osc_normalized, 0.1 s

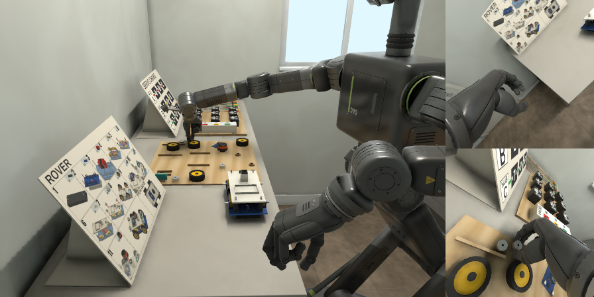R 506 -614 22, 0 0 -100, -28 -96 0, 17, tips 15 31 124, 24 63 126, 6 63 125, -10 40 64, -21 40 57. L 428 381 152, 0 0 -100, -91 42 0, 24, tips 15 -29 125, 24 -69 126, 7 -66 126, -10 -40 66, -21 -39 60. Base. Camera 641 809 551, -18 -91 -38, -98 20 0

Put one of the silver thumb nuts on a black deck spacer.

[-0.001, -0.002, 0.035, 0.000, 0.000, 0.000, 0.96, 0.001, -0.006, -0.003, 0.001, -0.010, -0.003, 0.000, -0.006, -0.007, 0.000, 0.000, -0.012, 0.005, 0.000, -0.007, 0.000, 0.000, 0.000, 0.000, 0.000, 0.000, 0.85, 0.000, 0.000, 0.000, 0.000, 0.000, 0.000, 0.000, 0.000, 0.000, 0.000, 0.000, 0.000, 0.000, 0.000, 0.000, 0.000, 0.000, 0.000]
